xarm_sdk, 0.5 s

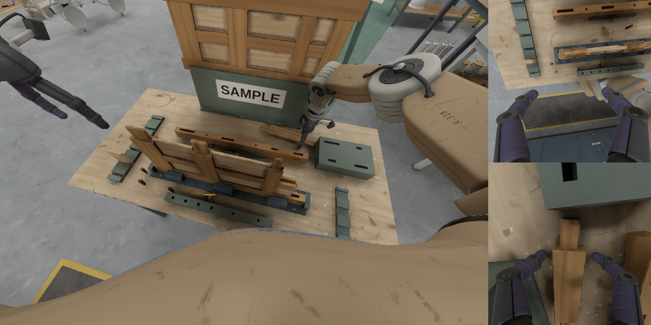R 500 -325 19, 0 0 -100, -86 51 0, 71, tips 0 -45 146, 0 43 146. L 378 300 359, 2 -11 -99, -43 -90 9, 103, tips 0 60 146, 0 -60 147. Base. Camera 87 -8 609, 49 -7 -87, -13 -99 0
right.set_servo_cartesian([500.3, -324.7, 19.1, 179.9, 0.0, -120.4])
right.set_gripper_position(481)
right.move_thumb(0.0, -44.6, 146.3)
right.move_index(0.0, 43.3, 146.4)
left.set_servo_cartesian([377.9, 300.3, 359.3, 175.1, -3.7, -25.4])
left.set_gripper_position(697)
left.move_thumb(0.0, 60.2, 145.9)
left.move_index(0.0, -59.8, 147.0)
base.move(0.0, 0.0, 0.0)

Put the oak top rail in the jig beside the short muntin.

right.set_servo_cartesian([500.4, -324.8, 19.3, 179.9, 0.0, -120.5])
right.set_gripper_position(245)
right.move_thumb(0.0, -25.5, 144.5)
right.move_index(0.0, 22.1, 144.5)
left.set_servo_cartesian([378.0, 300.4, 359.2, 175.1, -3.7, -25.4])
left.set_gripper_position(698)
left.move_index(0.0, -60.0, 147.0)
base.move(0.1, -0.1, 0.0)
